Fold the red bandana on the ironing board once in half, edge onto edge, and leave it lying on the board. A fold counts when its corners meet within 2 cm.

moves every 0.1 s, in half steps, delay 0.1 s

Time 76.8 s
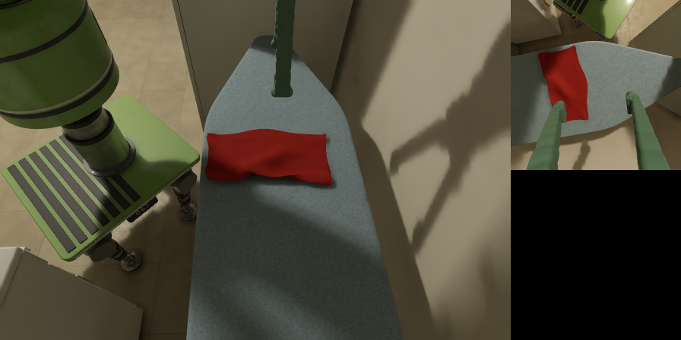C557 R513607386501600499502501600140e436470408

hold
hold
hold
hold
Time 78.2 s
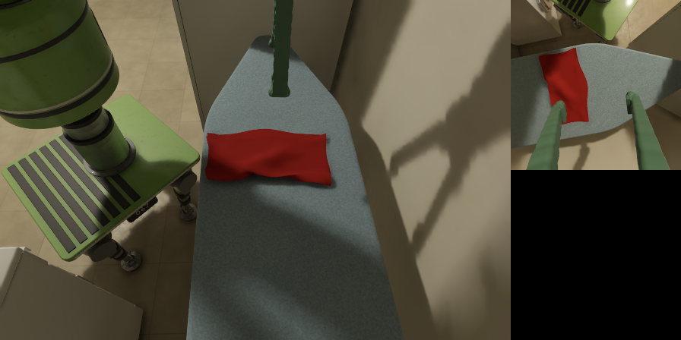C557 R512608386500600500502500600140e436470407

hold
hold
hold
hold
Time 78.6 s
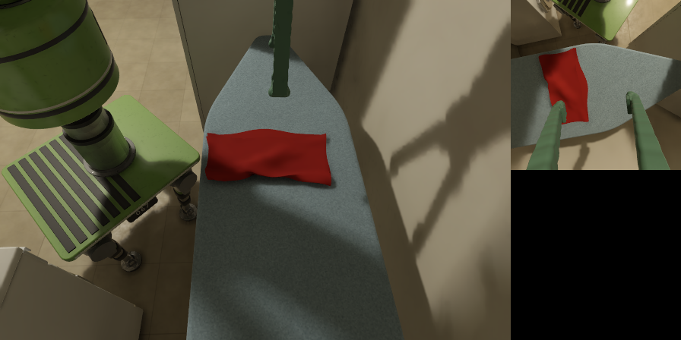C557 R512608386500600500502500600140e436470407

done
